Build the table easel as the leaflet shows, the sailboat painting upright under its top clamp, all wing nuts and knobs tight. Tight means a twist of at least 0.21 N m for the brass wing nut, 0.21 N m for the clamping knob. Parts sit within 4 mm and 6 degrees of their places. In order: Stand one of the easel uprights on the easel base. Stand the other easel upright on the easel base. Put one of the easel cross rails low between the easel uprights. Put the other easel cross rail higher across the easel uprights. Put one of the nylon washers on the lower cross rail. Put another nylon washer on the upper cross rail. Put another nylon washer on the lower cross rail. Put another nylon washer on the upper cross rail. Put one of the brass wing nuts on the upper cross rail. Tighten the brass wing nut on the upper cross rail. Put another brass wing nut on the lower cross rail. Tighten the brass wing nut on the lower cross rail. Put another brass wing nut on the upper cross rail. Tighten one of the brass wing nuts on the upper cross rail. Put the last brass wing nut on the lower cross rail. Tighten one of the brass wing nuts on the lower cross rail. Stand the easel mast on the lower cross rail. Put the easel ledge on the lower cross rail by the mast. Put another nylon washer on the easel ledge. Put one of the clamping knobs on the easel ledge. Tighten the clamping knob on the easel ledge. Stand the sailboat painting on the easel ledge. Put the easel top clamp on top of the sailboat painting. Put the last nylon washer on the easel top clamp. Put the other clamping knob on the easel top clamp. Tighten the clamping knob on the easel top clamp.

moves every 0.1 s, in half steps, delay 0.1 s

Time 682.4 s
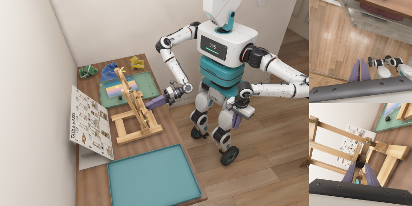C543 R467726484407523472515595526034e499663553 L587733441500600500437500578006e662669438

hold
R500500500500500500497
hold
R500500500500500500497
hold
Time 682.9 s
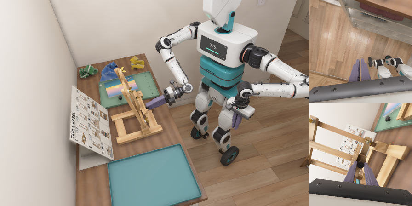C543 R467726484407523472515595526026e499663553 L587733441500600500437500578006e662669438

R500498500500500500497
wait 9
R500498500459510488500
R500498500420520477500
R500498500404522474500e482540522 Le500498500
R500498500404522474500
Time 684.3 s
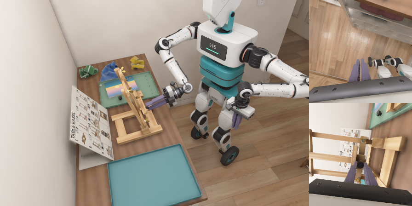C543 R467726484407523472525597496026e497667555 L587733441500600500437500578006e662669438

R500498500404522474500
R500498500404524474500
R500498500404524474500
R500498500404522474500
R501498498404522474500
